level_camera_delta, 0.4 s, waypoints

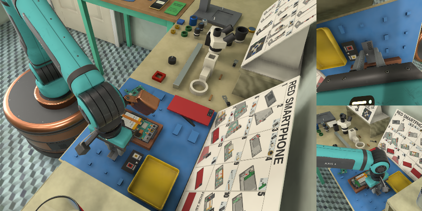R -118 601 289, 0 100 0, -89 0 46, 28. Camera 639, 2 80 61, 100 -2 0

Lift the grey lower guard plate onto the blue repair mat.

R500519493500500500495
